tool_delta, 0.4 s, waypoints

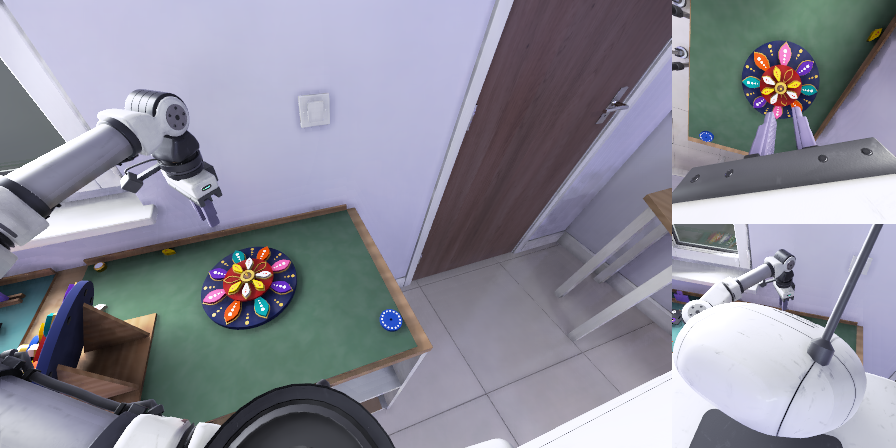R -276 392 413, 0 100 1, -80 -1 60, 24. Base. Camera 1438, 0 71 71, 100 0 0

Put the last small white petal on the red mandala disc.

R500500500 B502540501
